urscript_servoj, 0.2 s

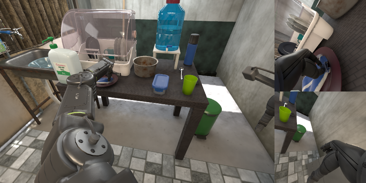R joints 123 9 -99 94 -95 81 -94, 499 71 253, 0 0 -100, 100 0 0, 81, tips 13 -10 103, 18 89 104, 3 90 105, -11 90 102, -24 88 86. L joints 49 79 -54 36 64 -43 16, 369 842 24, -16 22 -96, -60 -80 -8, 0, tips 13 -34 103, 14 -46 104, 6 -38 54, -9 -35 48, -18 -35 44. Torso joints 539. Camera 102 76 504, 45 67 -60, 83 -56 0
servoj([2.1394, 0.1538, -1.7236, 1.6423, -1.6598, 1.4121, -1.6402]) # right
rq_move(0) # right
set_thumb([0.013, -0.010, 0.103]) # right
set_index([0.018, 0.089, 0.104]) # right
set_middle([0.003, 0.090, 0.105]) # right
set_ring([-0.011, 0.090, 0.102]) # right
set_little([-0.024, 0.088, 0.086]) # right
servoj([0.8579, 1.3705, -0.9479, 0.6211, 1.1121, -0.7452, 0.2815]) # left
rq_move(255) # left
set_thumb([0.013, -0.034, 0.103]) # left
set_index([0.014, -0.046, 0.104]) # left
set_middle([0.006, -0.038, 0.054]) # left
set_ring([-0.009, -0.035, 0.048]) # left
set_little([-0.018, -0.035, 0.044]) # left
set_torso([0.539])

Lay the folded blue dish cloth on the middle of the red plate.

servoj([2.1393, 0.1550, -1.7239, 1.6433, -1.6602, 1.4118, -1.6400]) # right
servoj([0.7008, 1.5422, -0.9816, 0.8731, 1.1436, -0.5696, 0.5452]) # left
set_thumb([0.014, -0.042, 0.100]) # left
set_index([0.015, -0.040, 0.102]) # left
set_little([-0.018, -0.034, 0.044]) # left
